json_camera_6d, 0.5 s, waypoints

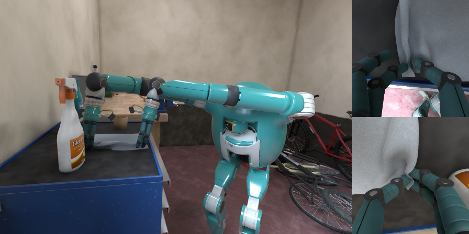R -325 104 742, -15 99 6, 27 10 -96, 0, tips 0 -8 146, 12 5 147, -12 5 147. L -140 102 798, -28 96 1, -20 -7 98, 21, tips 0 14 146, 12 -38 147, -12 -10 148. Camera 289, 5 -98 -20
{"right": {"position": [-0.325, 0.104, 0.742], "rotation": [0.951, 0.126, 0.283, 0.271, 0.103, -0.957], "gripper": 0.000, "thumb": [0.000, -0.008, 0.146], "index": [0.012, 0.005, 0.147], "middle": [-0.012, 0.005, 0.147]}, "left": {"position": [-0.140, 0.102, 0.798], "rotation": [-0.938, -0.273, -0.215, -0.205, -0.066, 0.977], "gripper": 0.021, "thumb": [0.000, 0.014, 0.146], "index": [0.012, -0.038, 0.147], "middle": [-0.012, -0.010, 0.148]}}

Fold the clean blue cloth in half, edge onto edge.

{"right": {"position": [-0.325, 0.104, 0.742], "rotation": [0.951, 0.126, 0.283, 0.271, 0.104, -0.957], "gripper": 0.000, "thumb": [0.000, -0.002, 0.144], "index": [0.012, 0.000, 0.145], "middle": [-0.012, 0.000, 0.145]}, "left": {"position": [-0.140, 0.105, 0.798], "rotation": [-0.938, -0.273, -0.213, -0.205, -0.058, 0.977], "gripper": 0.017, "thumb": [0.000, 0.008, 0.144], "index": [0.012, -0.038, 0.147], "middle": [-0.012, -0.004, 0.145]}}
